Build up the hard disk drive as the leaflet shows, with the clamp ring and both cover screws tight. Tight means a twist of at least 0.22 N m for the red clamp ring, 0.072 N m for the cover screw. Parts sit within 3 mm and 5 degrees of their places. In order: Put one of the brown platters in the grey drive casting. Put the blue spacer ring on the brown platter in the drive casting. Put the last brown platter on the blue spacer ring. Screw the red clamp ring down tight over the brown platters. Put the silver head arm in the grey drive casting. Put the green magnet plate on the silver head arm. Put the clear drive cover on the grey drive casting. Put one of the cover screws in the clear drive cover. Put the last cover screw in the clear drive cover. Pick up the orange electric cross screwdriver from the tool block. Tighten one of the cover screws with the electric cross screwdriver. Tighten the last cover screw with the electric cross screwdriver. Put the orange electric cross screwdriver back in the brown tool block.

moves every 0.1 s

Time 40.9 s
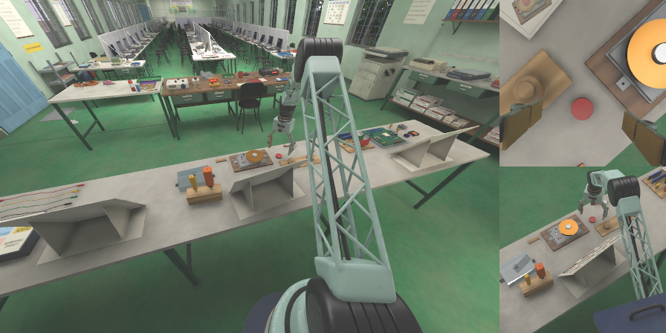C543 R553684495497600498416499555144e548529401

R501504501
hold
hold
hold
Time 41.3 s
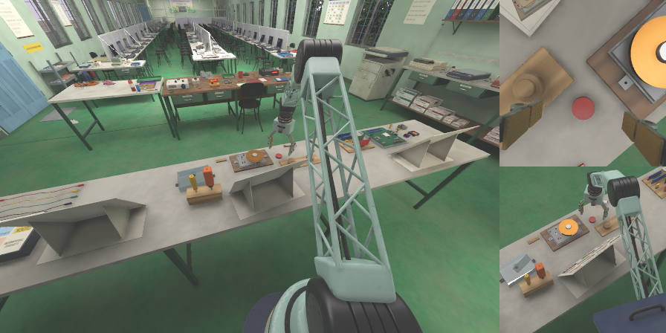C543 R554685495498600498416499555144e548530402

R500505501500500500460
R500511502500500500460
R500519502500500500460
R499521501500500500460
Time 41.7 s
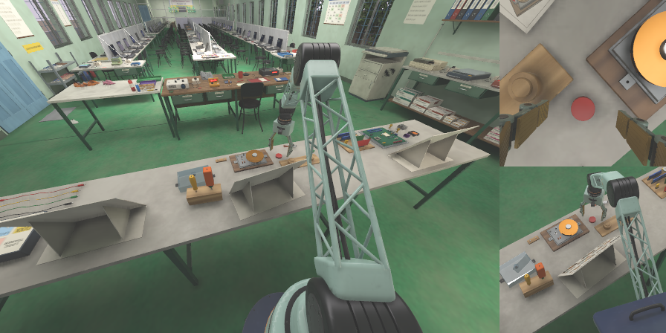C543 R554689496498600498416500555118e548533403

R500518500500500500460
R500511500500500500462
R500505500
hold
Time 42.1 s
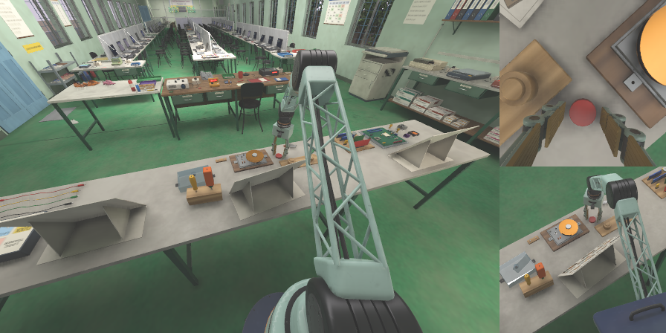C543 R554695496498600498416500555066e548537405

R500500500
hold
R500500500500500500460
R500500500500500500460
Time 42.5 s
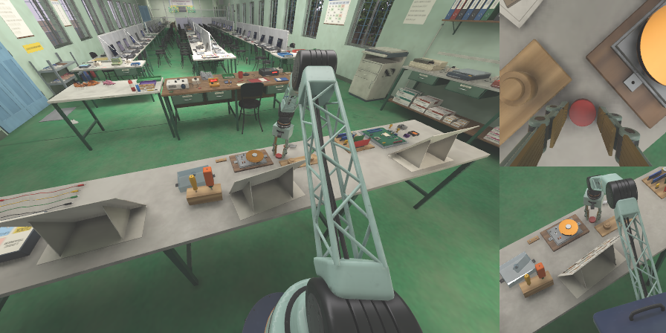C543 R554695496498600498416500555050e548537405

R500500500500500500460
R500500500500500500490
R500499500500500500490
R500492500500499500490
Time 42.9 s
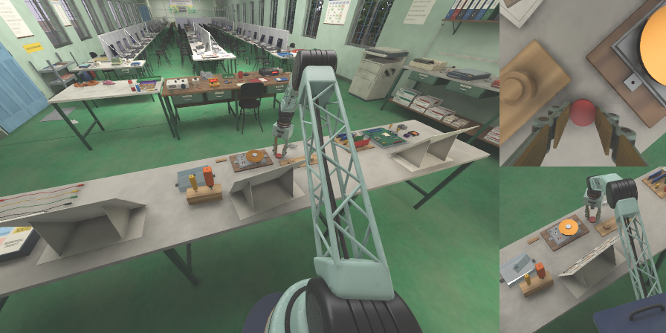C543 R554694496498600498416500555049e548537405

R496484499500498500500
R483474497500496500500
R469470494500493500500
R456472491499490499500
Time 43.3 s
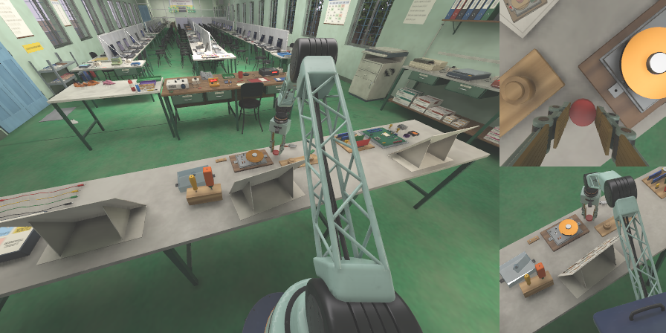C543 R545684495498600499412499548049e544529402

R449480489499489499500
R446486488499488500500
R447486488499488501500
R448487488499489501500
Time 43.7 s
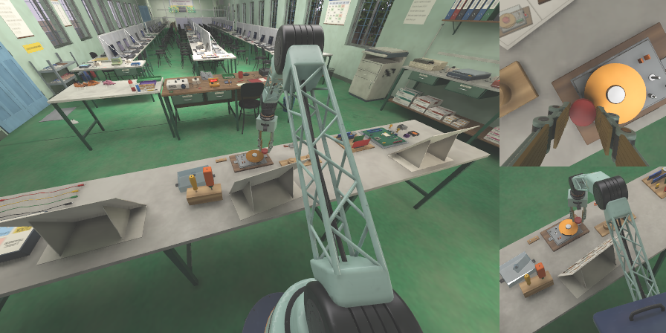C543 R523677490500600499405500532049e531522397

R451491489499491501500
R460499491499493501500
R471507494499495501500
R485513497
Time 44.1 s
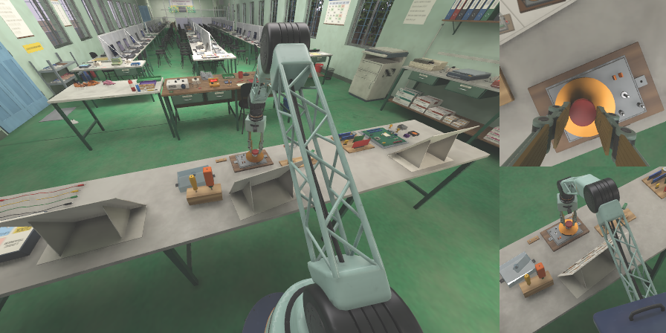C543 R508678487500600498403501523049e520520395

R495512499
R500506500
R500503501500499501500
R500500500
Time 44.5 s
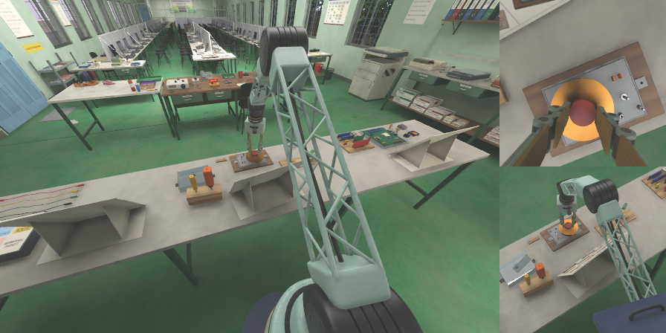C543 R507680487499600497403500522049e520523397

hold
R500500500
R500501501
R501503502
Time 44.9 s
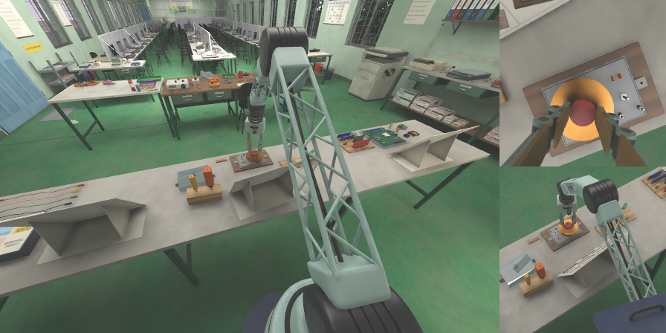C543 R507681487499600497403500522049e520523397

R501505501
R501505501
R500505500501500500500
R500504500
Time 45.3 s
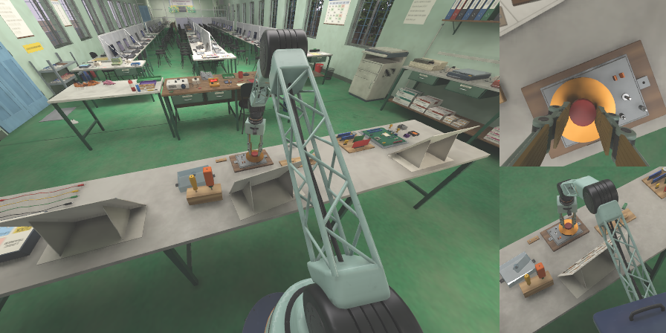C543 R507682488499600498403500522049e520524397

R500500500500500500500
hold
hold
hold
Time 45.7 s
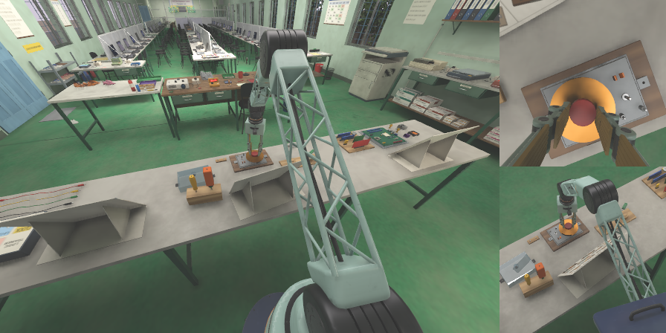C543 R507682487499600497403500522049e520524397

hold
hold
R501500501500508500500
R501500501500517500500
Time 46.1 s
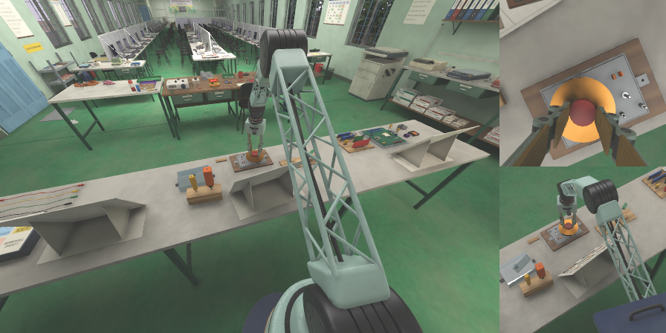C543 R507682487499600497404500529049e520524397

R501500501500528500500
R501500501501537500500
R501500500501541500500
R501500500500542500500
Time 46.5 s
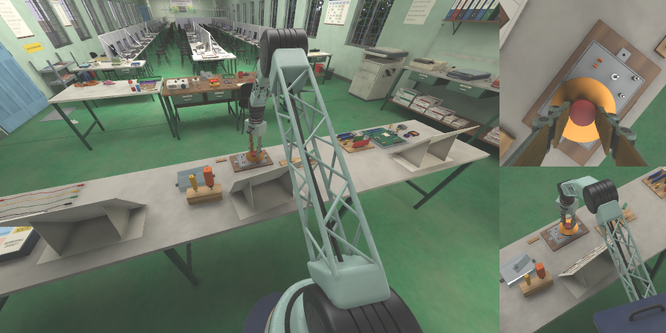C543 R508682487498600499432500573049e520524397

R500500501500542500500
R500499501500542500500
R500500501500541499500
R501500501500541500500
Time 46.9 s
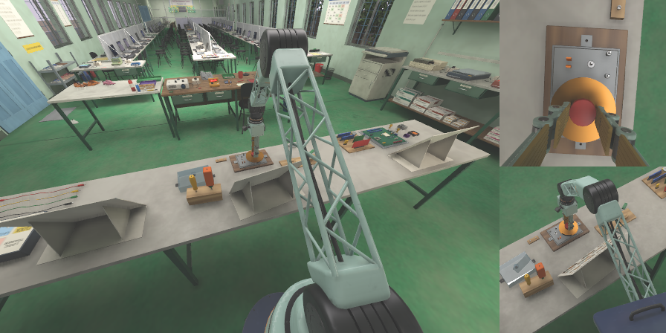C543 R507682486498600500486500599049e520524397

R500500501500541500500
R500500501500542500500
R500500501500542500500
R500500501500541500500
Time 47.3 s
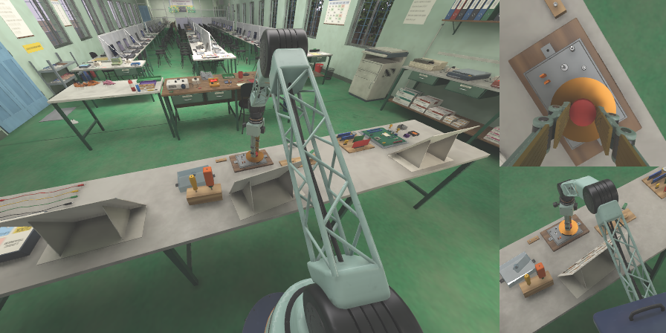C543 R506682486498600501545500589049e520524397

R500500502500541500500
R500500502500542500500
R500500502501542500500
R500500502501541500500
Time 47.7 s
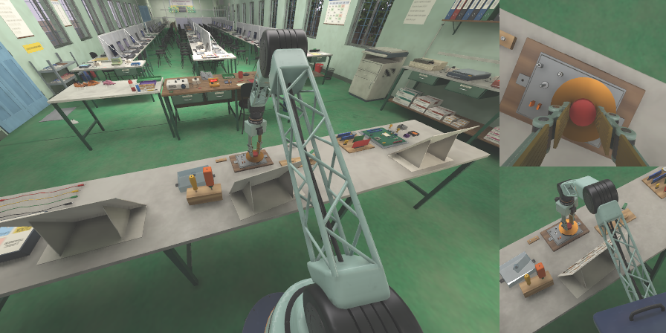C543 R506682486499600502588500548049e520524397

R500500502501541500500
R501499502500542500500
R501499502501542500500
R501500502501541500500
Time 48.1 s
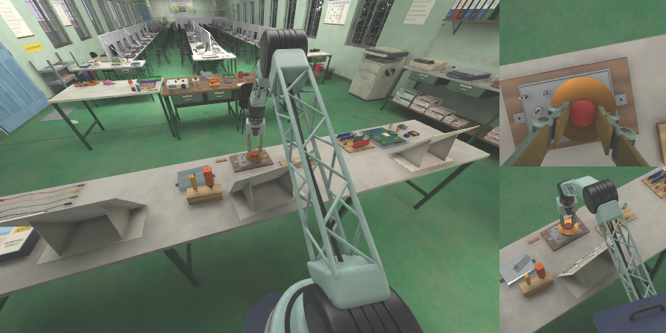C543 R505682487500600502599500490049e520524397

R501500502501541500500
R501500503500542500500
R501500502500542500500
R501500502501542499500
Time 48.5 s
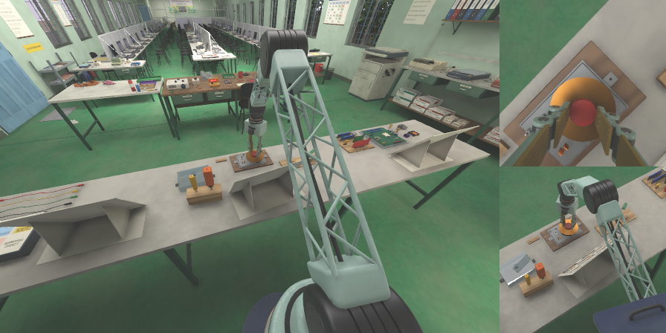C543 R505683487501600501576500435049e520524397

R501500502501542499500
R502500502501542499500
R502500502500542500500
R502500502500542500500
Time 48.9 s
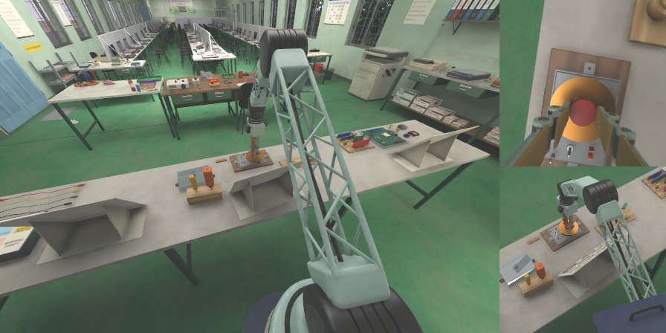C543 R506683488502600500525499403049e520524397

R502500502500542500500
R502499502500542499500
R502499502500542499500
R502499501500542499500
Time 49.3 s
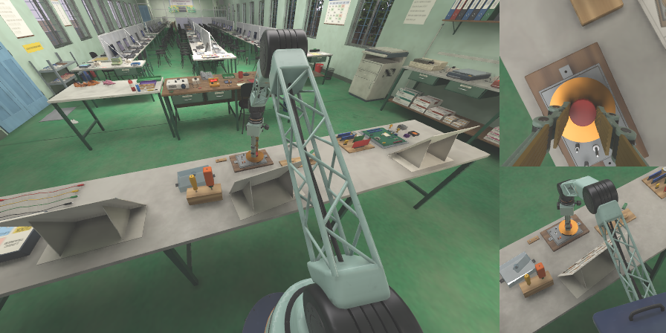C543 R506683488502600499465499406049e520524397

R502499501500541500500
R502499501500541500500
R502499501500540500500
R502499500500533499500
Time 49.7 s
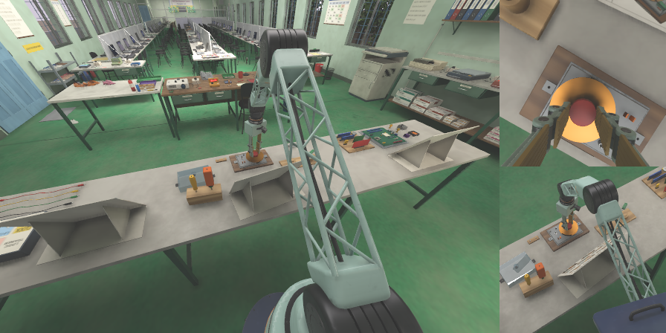C543 R507683488501600498419499441049e520524397

R502499500500523499500
R502499500500512500500
hold
hold
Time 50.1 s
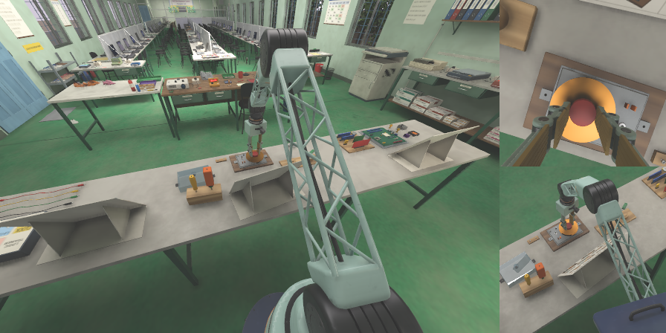C543 R507683488500600498411499454049e520524397

R500500500500500500500
hold
hold
hold
R500500500
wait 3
R500500500500500500515
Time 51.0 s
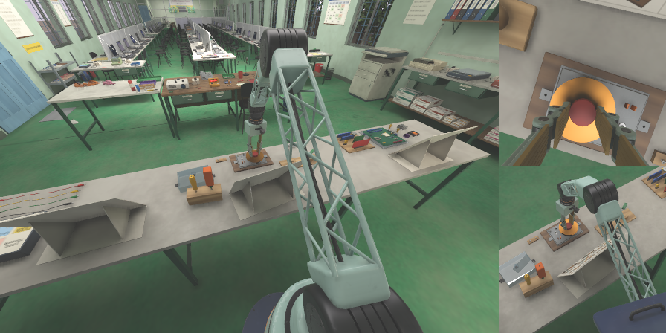C543 R507683488500600498411499454049e520524397

R500500500500500500512
hold
hold
hold
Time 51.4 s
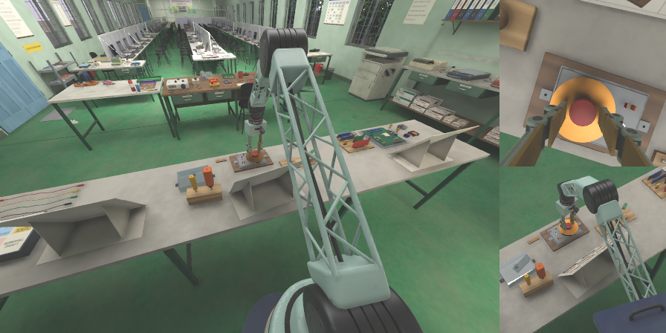C543 R507683488500600498411499454061e520524397

R500500500500495500500
R501500500500488499500
R501499500500477499500
R500499500499466500500
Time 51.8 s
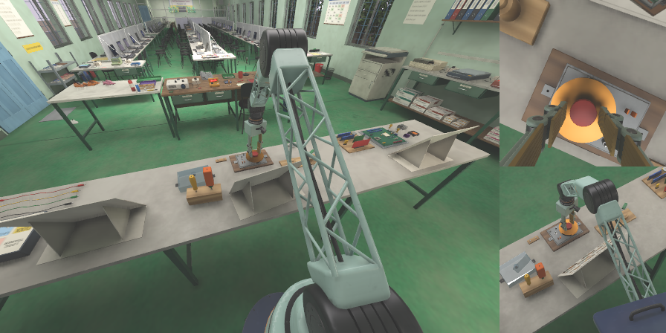C543 R507683488501600498421500439061e520524397

R500500500499460500500
R500501500500458500500
R500500500500458500500
R500499500500459500500
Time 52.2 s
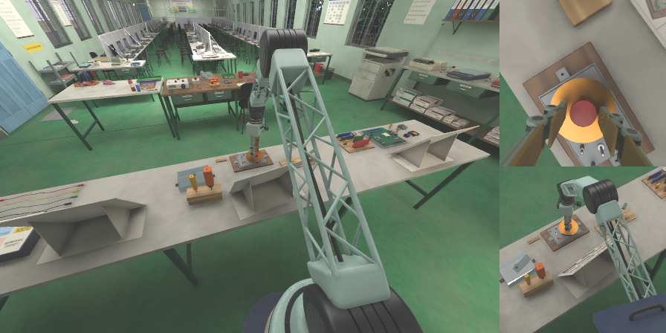C543 R506682488502600499469500405061e520524397

R500500500500459500500
R500500500500458500500
R500500500500458500500
R500501500500459500500
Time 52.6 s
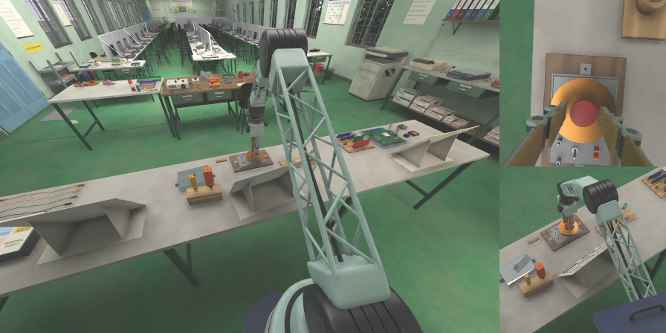C543 R506682488503600500529500404061e520524397

R500501500500459500500
R500500500500459500500
R500499500500458500500
R500499500500458500500
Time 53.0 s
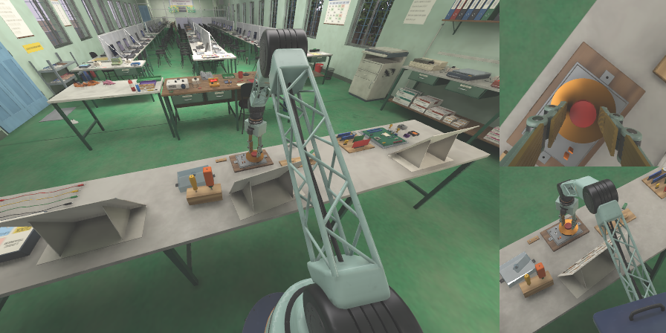C543 R505682488502600502579500438061e520524397

R500500500500459500500
R500501500500459500500
R500500500500458500500
R500500500500458500500
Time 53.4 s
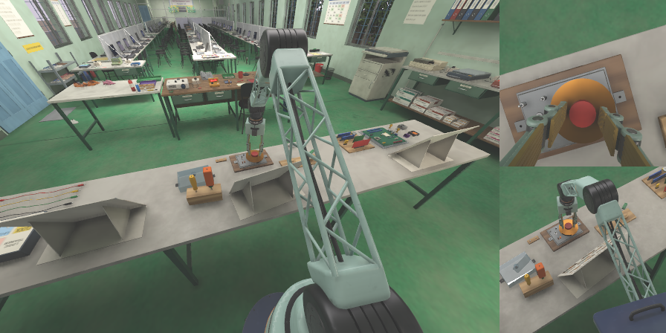C543 R505683487500600503600500495061e520524397

R500500500500459500500
R500500500500459500500
R500499500500459500500
R500500500500458500500
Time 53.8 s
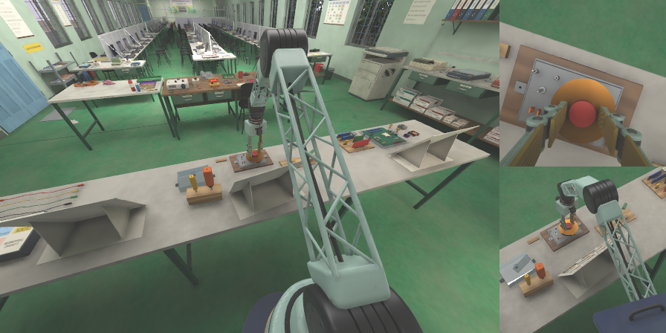C543 R506682486499600502585500553061e520524397

R500500500500458500500
R500500500500459500500
R500499500500459500500
R500500500500459500500
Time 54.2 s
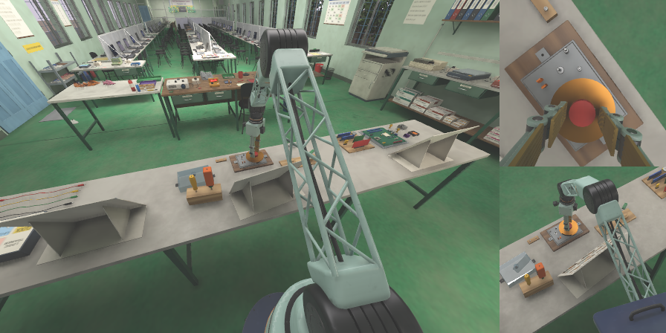C543 R506682486497600501539500592061e520524397

R500501500500458500500
R500500500500460500500
R500500500500469500500
R500500500500479500500
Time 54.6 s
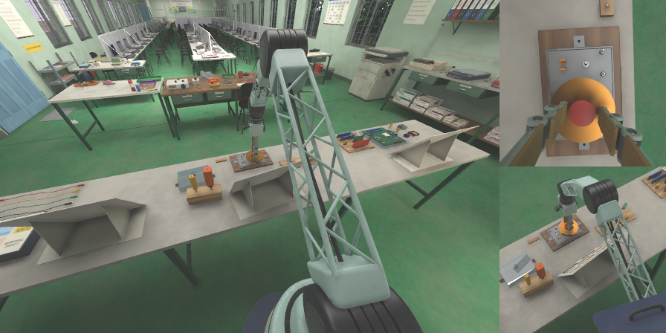C543 R507682486497600500485500599061e520524397

R500501500500489500500
hold
hold
R500500500501501500460
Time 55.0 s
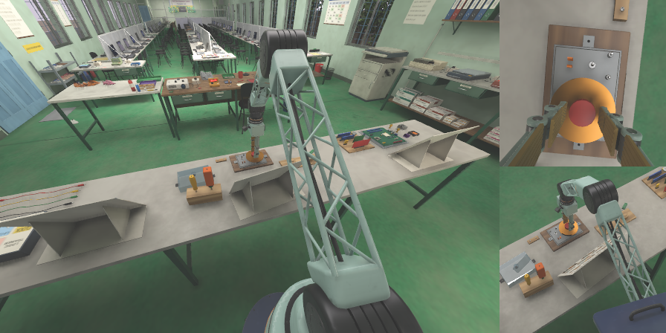C543 R507683486497600499475500597061e520524397

R500500500501501500460
R500500499500500500460
R500500500500500500460
R500500501500500500460
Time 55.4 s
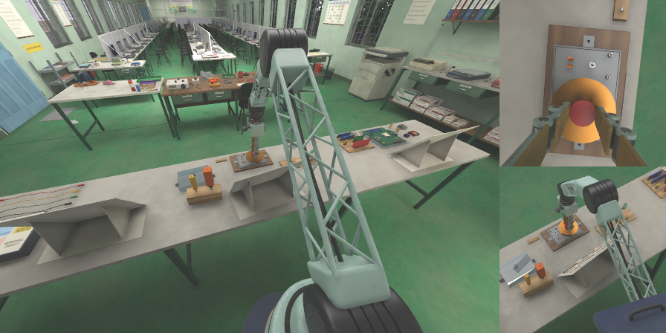C543 R507683486497600500476499597049e520524397

R500500501500500500490
R500500501500500500490
R500500501500505500490
R500500501500512500500
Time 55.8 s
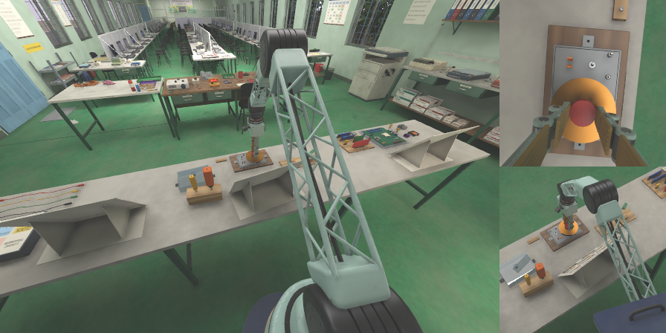C543 R507683486497600500478500598048e520524397

R500500501500523500500
R500500501500534500500
R500500501500541500500
R500500501500542500500
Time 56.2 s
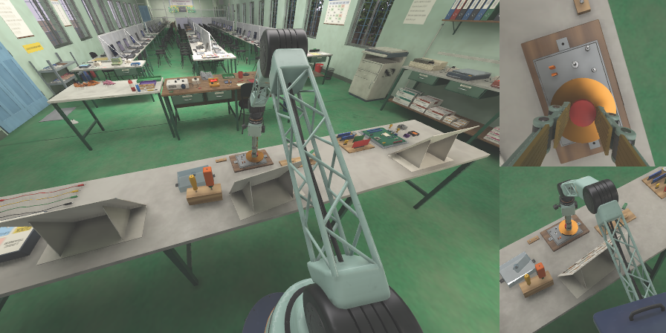C543 R507683486498600501522500598048e520524397

R500500501500542500500
R500500501500542500500
R500500501500543500500
R500500501500543500500
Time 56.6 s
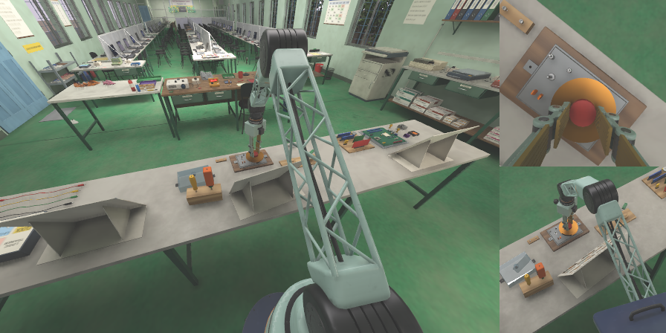C543 R506683486499600502574500568048e520524397

R500500501500542500500
R500500501500542500500
R500500501500542500500
R500500501500542500500
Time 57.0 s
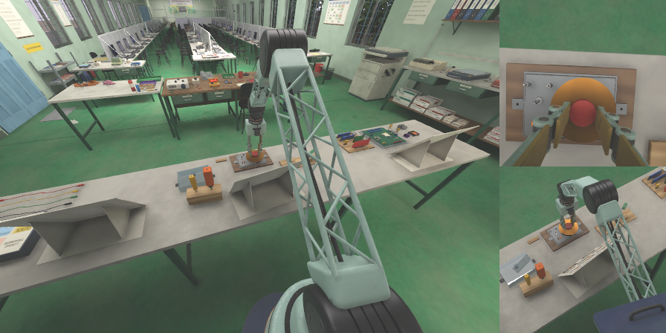C543 R505683487500600502599500513048e520524397

R500500501500542500500
R500500501500543500500
R500500501500543500500
R501500501500542500500
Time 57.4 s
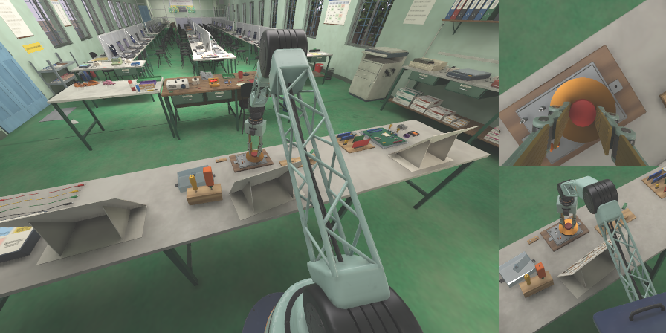C543 R505683487501600502589500453048e520524397

R501500501500542500500
R501500501500543500500
R500500501500543500500
R500500501500542500500
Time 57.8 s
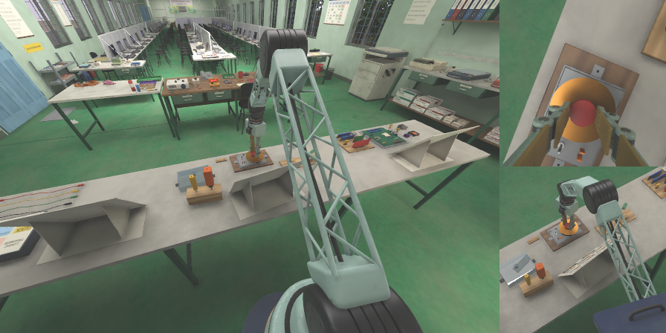C543 R506683488502600501546500411048e520524397

R501500501500542500500
R501500501500542500500
R501500501500542500500
R501500500500542500500
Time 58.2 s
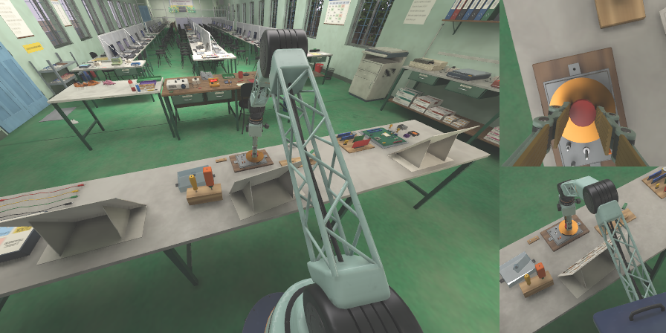C543 R506683488502600499487500401048e520524397

R501500500500543500500
R501500500500543500500
R501500500500542500500
R501500500500540500500
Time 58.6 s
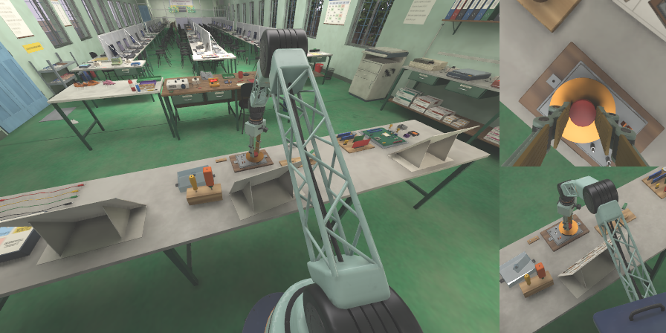C543 R507683488501600498432500426048e520524397

R501500500500532500500
R501500500500522500500
R501500500500511500500
R501500500500504500500
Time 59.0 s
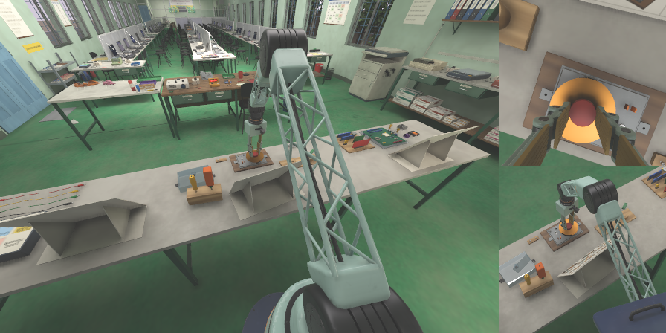C543 R507683488501600498412500453048e520524397

hold
hold
R501499500500501500515
R501499500500501500513
